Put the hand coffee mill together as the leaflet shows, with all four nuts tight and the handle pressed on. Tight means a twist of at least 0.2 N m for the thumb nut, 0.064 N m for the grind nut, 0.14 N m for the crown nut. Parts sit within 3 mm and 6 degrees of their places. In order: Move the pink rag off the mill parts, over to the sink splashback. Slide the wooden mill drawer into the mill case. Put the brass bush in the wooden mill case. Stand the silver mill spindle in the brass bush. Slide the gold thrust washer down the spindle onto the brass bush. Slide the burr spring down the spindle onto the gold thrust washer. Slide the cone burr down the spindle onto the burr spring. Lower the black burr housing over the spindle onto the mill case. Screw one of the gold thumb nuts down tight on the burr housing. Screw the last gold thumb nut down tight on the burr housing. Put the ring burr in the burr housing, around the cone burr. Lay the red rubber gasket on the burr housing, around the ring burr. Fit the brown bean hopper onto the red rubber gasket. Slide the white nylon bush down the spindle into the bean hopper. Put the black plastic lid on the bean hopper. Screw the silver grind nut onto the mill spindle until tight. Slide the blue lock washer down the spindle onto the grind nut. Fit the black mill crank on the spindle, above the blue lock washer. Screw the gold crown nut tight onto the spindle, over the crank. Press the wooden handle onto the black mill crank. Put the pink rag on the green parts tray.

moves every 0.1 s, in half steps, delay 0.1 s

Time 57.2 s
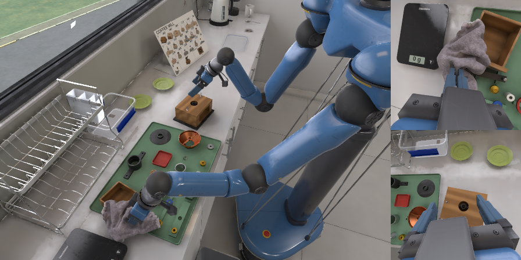C545 R497676489440579510517501599094e585689482 L447705340454589493530522593008e550671361

L480498566500510502500 B504502524
L482500566500510500500 B503502524
L480500566500510500500 B503501524
L480500566500510500500 B503501524
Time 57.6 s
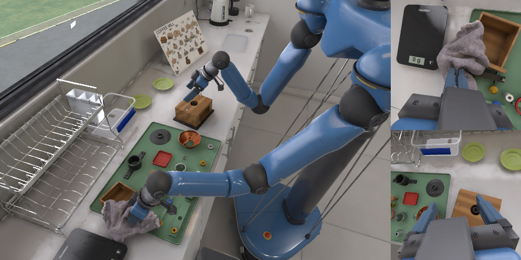C545 R491676479439579505510501600094e580689478 L447705340454589494530522593008e551670359

L480498568500510500500 B504502525
L479498570500510500500 B504502525
L480500568500510500500 B504501525
L480500566500510500500 B504501525
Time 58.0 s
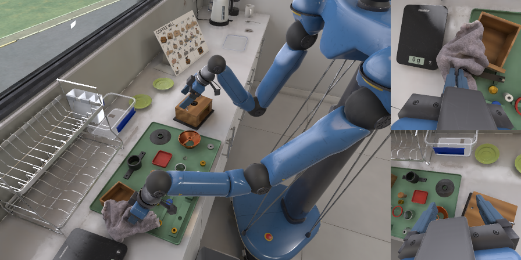C545 R485676467439579501502501600094e574689474 L447705341454589493530523593008e551668358

L480498568500510500500 B504502525
L480498568500510500500 B503502524
L480498566500510500500 B503501524
L480500566502510500500 B504501524
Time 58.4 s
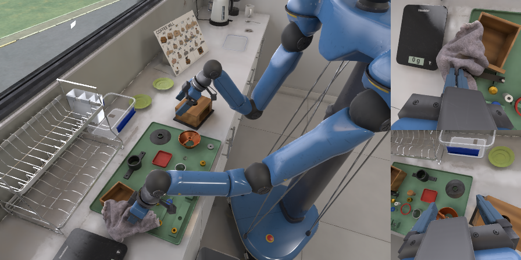C545 R481676456439579496495501600094e569689469 L447705341454589493530523593008e551666357

L480498564502510502500 B504502523
L480500564500510500500 B503502523
L482500562500510500500 B503501523
L483498560500510500500 B503501522
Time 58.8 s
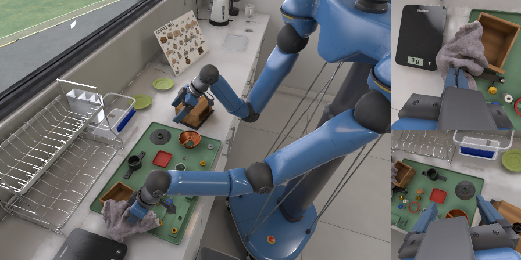C545 R478676443440579491487501599094e564689462 L446705341454589494531522593008e552663356

L483498560500510500500 B503501522
L483498558500508500500 B503501521
L483500554500508500500 B503501520
L483498554500508502500 B503502519
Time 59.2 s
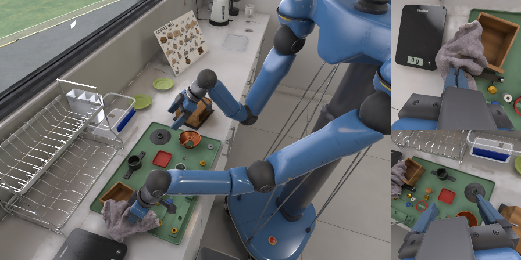C545 R476676434440579488481501598094e561689459 L446705342454589494531522592008e552661356

L486500551500508500500 B503501519
L486500549500508500500 B503501518
L486498547500506500500 B503501517
L486498547500506500500 B503501516
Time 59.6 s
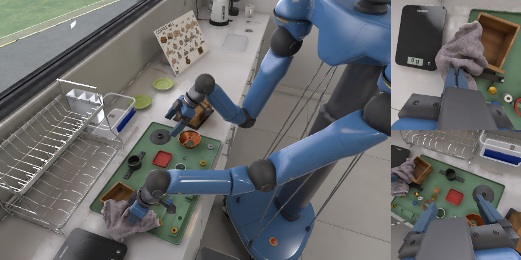C545 R474676424441579485475501597094e558689454 L446705342454589494531523592008e552659355

L487500541500506500500 B502501516
L487500539500506500500 B502501515
L490498535500506502500 B502501513
L490496533500506502500 B502501512
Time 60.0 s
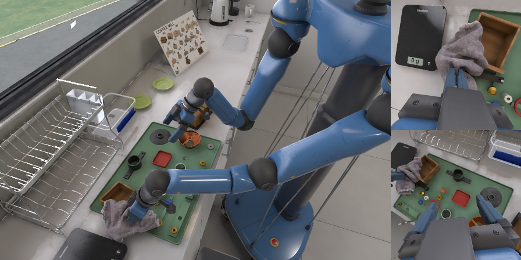C545 R474676417442579482471501596094e556689450 L446705341454589494531523592008e552656355

L492500531500504500500 B501501511
L493500527500504500500 B501500510
L493500525500504500500 B501500509
L493498521500504500500 B502500508
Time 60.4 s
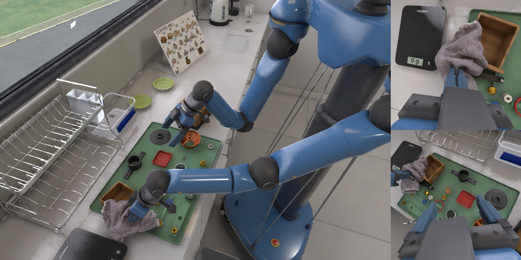C545 R473676411442579480468501595094e554689447 L446705342454588494531523592008e553655355

L494498519 B501501507
L494498513500502500500 B501501506
L497500512 B501500504
L499500508 B501500503
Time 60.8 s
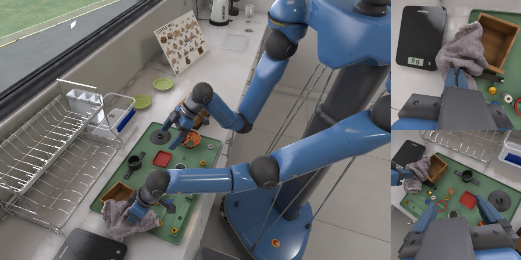C545 R473676408443579479466501594094e554689445 L446705341454589494531523592008e553653354

L499500506
L500498504
hold
hold
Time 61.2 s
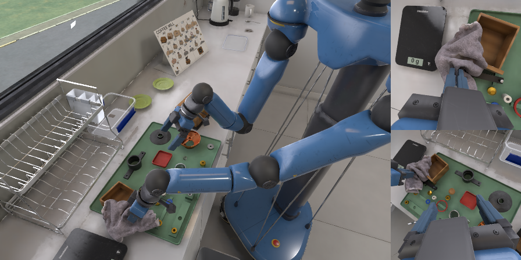C545 R473676407443579478466501594094e553689445 L446705342454589493530523592008e553653354

hold
R500502500 L500498500
R500510500e500510500 Le500510500
R500520500e498522500 Le500522500
R500528500e498530500 Le500530500
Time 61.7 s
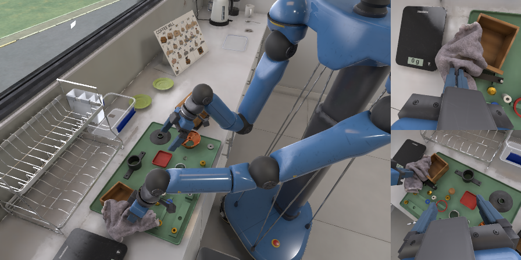C545 R473678407443579478466501594094e553690445 L446705342454588493530523593008e553653354

R500530500e498532500 Le498530500
R500528500e500532500 Le498528500
R502524500e500526500 Le498522500
R502518500e500518500 L500500500e498516500
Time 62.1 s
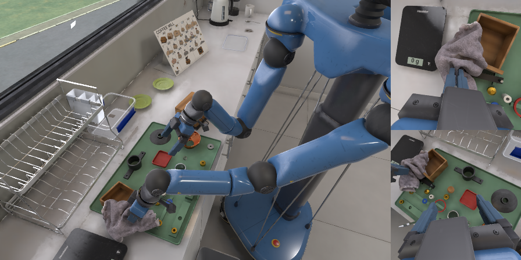C545 R473685407443579478466501594094e553698445 L446705342454589493530523592008e552661354

hold
hold
hold
hold
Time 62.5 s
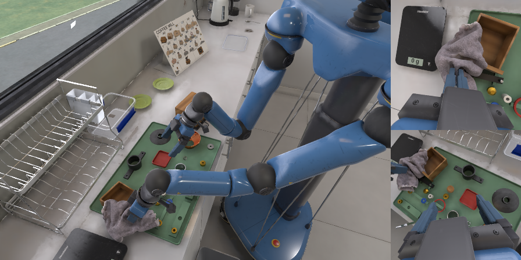C545 R473686407443579478466501594094e553699445 L446705342454589493530523592008e552662354

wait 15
R500500500500498500497
R494502497504494500507
R491504493508488499490 L500498498
R486506486512478497500 L500498496500500502500
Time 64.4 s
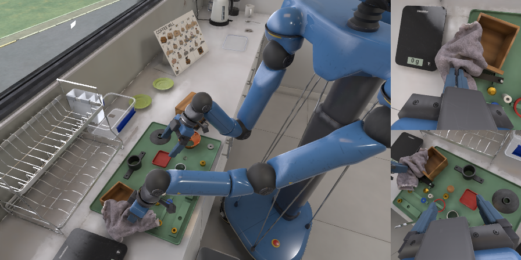C545 R472686407443580478462499593091e552699444 L446705342454589493530523592008e552662354

R480508483514472498490
R478508481514470498500 L500500496
R478508483516468498495 L501500494500500502500
R478506483516468498500 L501500494
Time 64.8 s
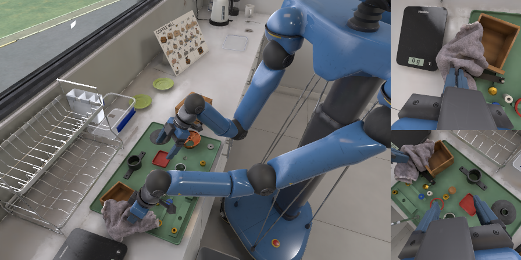C545 R469688404449583476446491584081e548697443 L446705341453588493530523592008e553662354

R478508483517470496495 L500500496
R480508483517470496500 L500498496500500502500
R480506483516468498496 L500500496
R478508483514468498500 L500500496
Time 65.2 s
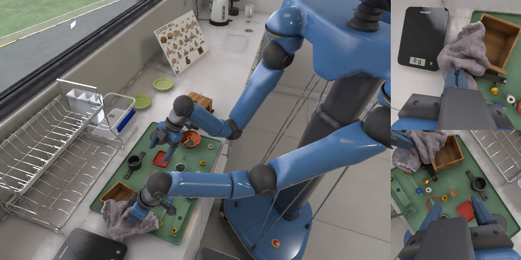C545 R464690400457587476428483567071e541694440 L446705340452587493530523592008e553663354

R478510483514470498496 L500498496500500502500
R480508483514470498500 L500498496
R480508481514468498496 L501500494
R482508480514468498500 L499498494500500502500
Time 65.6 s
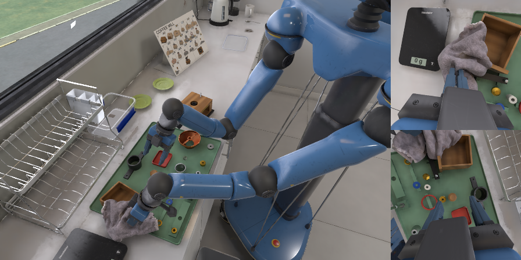C545 R459692396464590476414478546063e535690437 L446705339451587493530524592008e554664353

R484508480514468498496 L498500496
R484510482514468498500 L500500496500500502500
R484510484512468497496 L500498496
R482510482512468497500 L500498496500498502500
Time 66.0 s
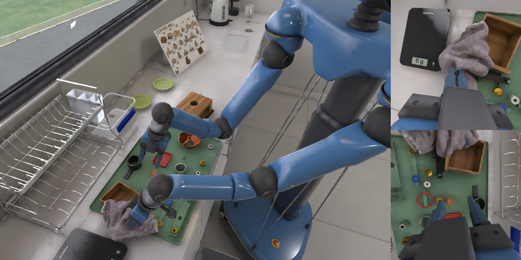C545 R454694391473594479404476517051e528685433 L446705338450586493529524592008e554664353

R482510482512468497497 L501498494
R484510480512468497500 L501500494500500502500
R485508478510468497496 L499500494
R487508478510466497500 L499498494500500502500
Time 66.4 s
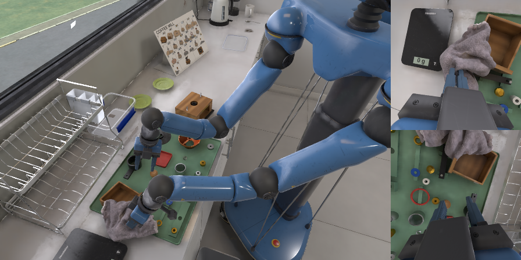C545 R451696388479596482403478494048e524681430 L446705337449586493529525593008e554665352

R488510480510466497496 L500498496
R488512480510468497500 L500500496500500502500
R487510478511468495497 L500500496
R487510478509466495500 L500498496500500502500
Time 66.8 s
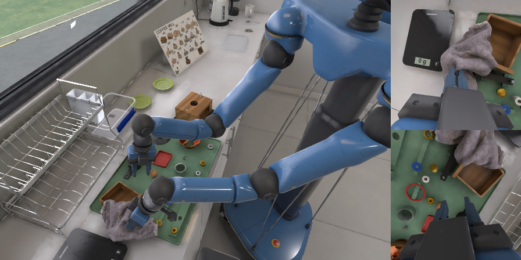C545 R448699383486598486407482468040e520675426 L446705336448585493528525593008e555665352

R489510478508466497500 L500498496
R490512479508468497500 L501500494
R489510478509468495495 L499498494500500502500
R488510480511466495500 L500498496
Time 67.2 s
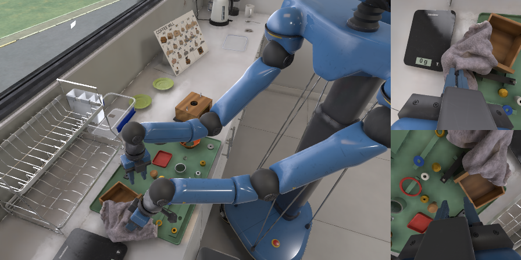C545 R445702378493599490418488444037e515669422 L446705335448585493528525592008e555665351

R488510480510466497497 L502500496500498502500
R489510478508468497500 L500500496
R489510478508468497500 L501498494500500502500
R492508485506474497500
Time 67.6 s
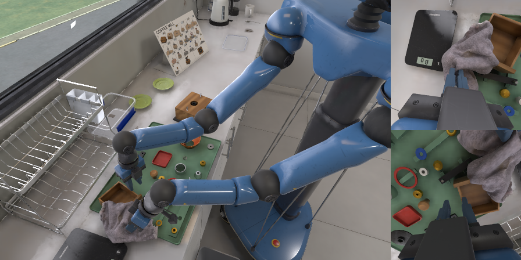C545 R442704373498600496435496425029e511659417 L446705334447584492527526593008e556666351

R495506489504482498500 L500498496
R497502496502490500500
R498500500500496500503
R500498500500500500500
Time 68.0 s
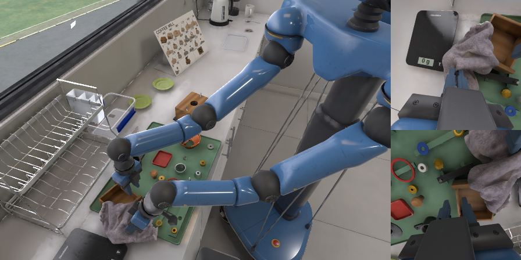C545 R441706371500600500447500415029e508652414 L446705333446584493528526593008e556666351

hold
hold
R500500500500500500497
hold
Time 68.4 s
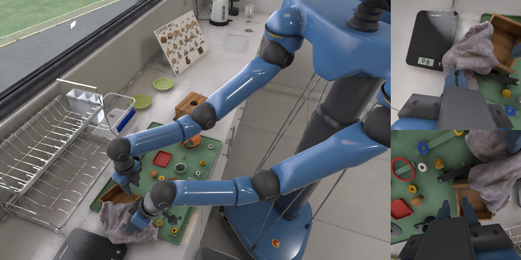C545 R441706371500600500447500415032e508652414 L446705333446584493528526593008e556666351

hold
hold
R502498500500500500506
R502502500498502502500
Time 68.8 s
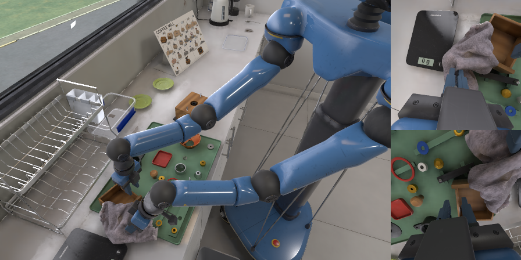C545 R441706371500600500447500415028e508652414 L446705333446584493528526593008e556666351

R500508500496504502500
R498516500494508503500
R496526498491510505500
R497530496491510505500
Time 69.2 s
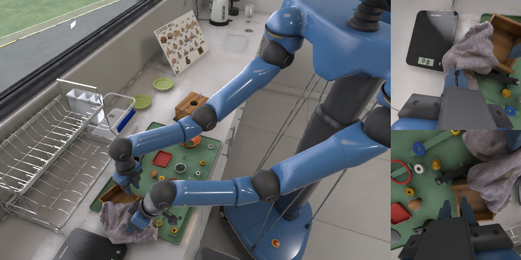C545 R440709370498600495442495418028e510656415 L446705333446584493528526593008e556666351

R498530496494506503500
R498528498
R498530498
R500526498
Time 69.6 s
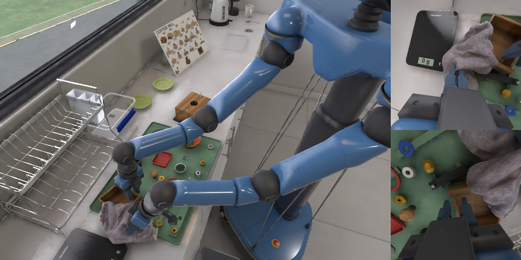C545 R440715370496600493440492420028e510658416 L446705333446584493527526593008e556666351

R500518498
R500510498
hold
R500500500
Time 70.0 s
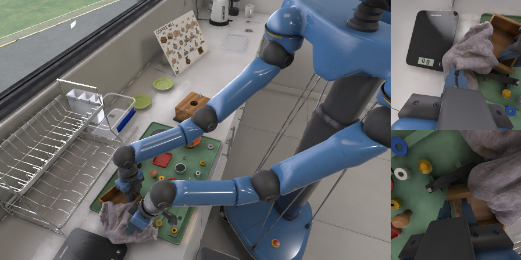C545 R440719369496600493440492420028e510657416 L446705333446584493527526593008e556666351

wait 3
R500498500500502500472
hold
hold
R502500500
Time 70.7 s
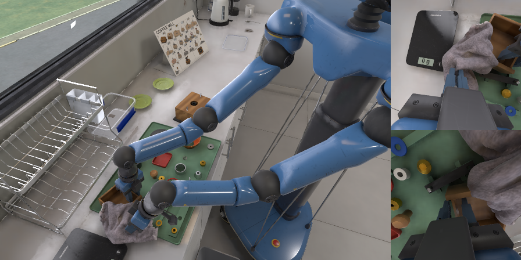C545 R440719369496600493440492421028e510657416 L446705333446584493527526593008e556666351

hold
hold
hold
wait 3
R500492502 L500494500
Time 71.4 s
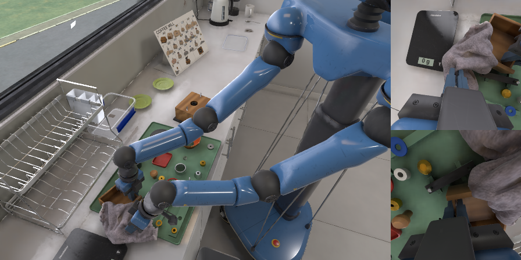C545 R440719369496600493440492421009e510657416 L446705333446584493527526593008e556666351

R500484502502500498500 L500486500
R500476504504500498500 L498476502
R499470506506500499500 L498472502
R501468508506500497500 L498470502
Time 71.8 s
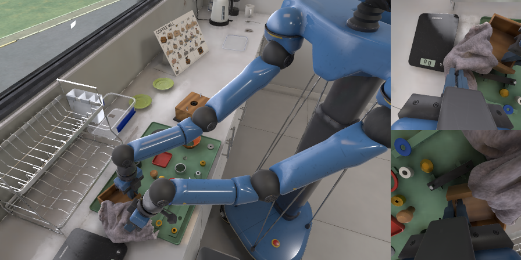C545 R440715370497600496440495420009e509655415 L445701333446584493527526593008e555665351

R501468508506500497500 L498470500
R501472510504500497500 L498470498500500502500
R504478515504500497500 L497472494500500504500
R508486517 L497476490498500504500
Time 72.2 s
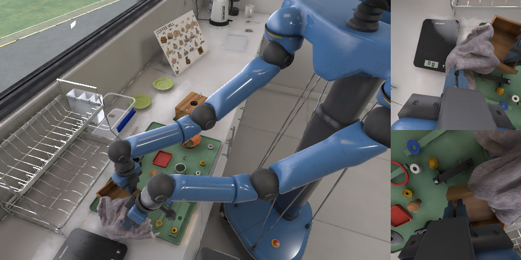C545 R440709372500600500440500420009e508653415 L444695333445583493527526593008e554664350

R508494517 L497480488498500504500
R508498517 L498482486499498506500
R508500519 L494482481499498506500
R510504521 L495482477499498506495
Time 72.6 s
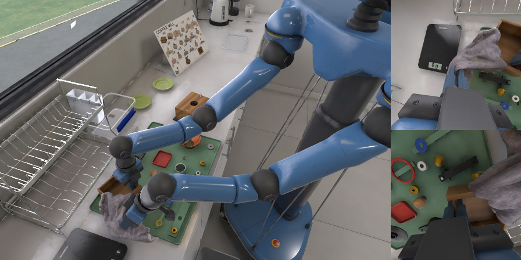C545 R441708375500600499440499420009e509656416 L444692331443582493527527592009e554663350

R510504521 L493480477497498508495
R506504519 L494482481497498506495
R505502513 L497488490500498504500
R503500508500500500500
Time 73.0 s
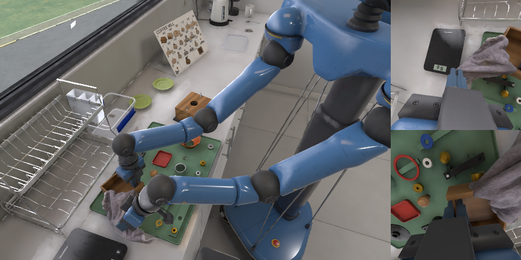C545 R442708378500600500440500420009e511660418 L442688328440580492526529592004e554663348

R502500504
hold
L502498496498500502490
hold
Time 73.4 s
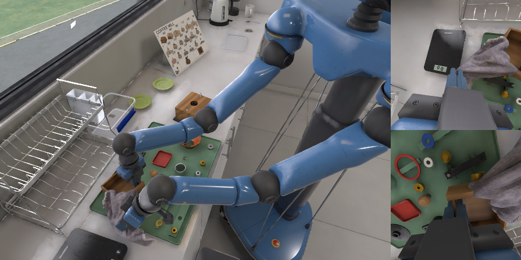C545 R443708378500600500440500420009e511661419 L442688328439579492525529592004e554663348

hold
L500498496500498500500
hold
hold
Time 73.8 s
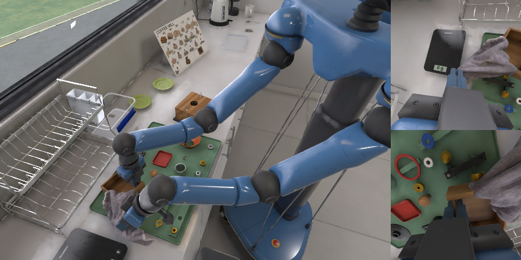C545 R443708378500600500440500420009e511661419 L442688328439579492525529592004e554663348

L504494498
L506490503
L509486509
L512484516
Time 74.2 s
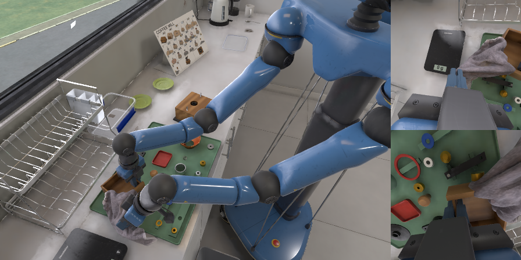C545 R443708378500600500440500420009e511661419 L443687329439579492525529592004e554663348

L512482518
L510482519
L512484520
L512484520
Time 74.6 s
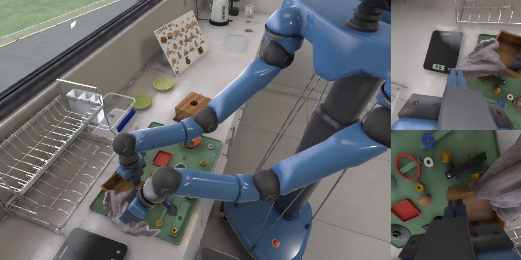C545 R443708379500600500440500420009e511661419 L445683333439579492525529592004e555665350

L512484520
L512484520
L513484522
L511484522
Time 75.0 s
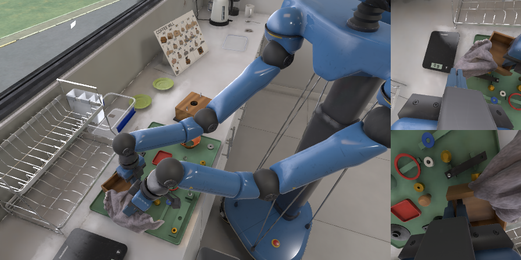C545 R443709379500600500440500420009e511661419 L448680337439579491525529592004e556667352

L513486522
L514486520
L513488522
L513488522
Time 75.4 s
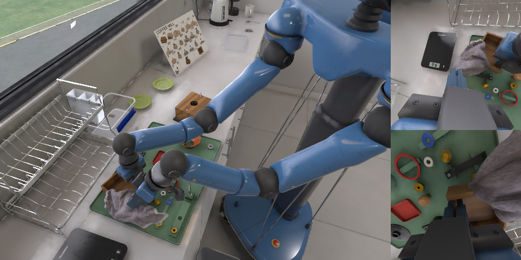C545 R443709379500600500440500420009e511661419 L450677341439579491525529592004e557668354

L513490522
L513490522
L513490524
L515490524
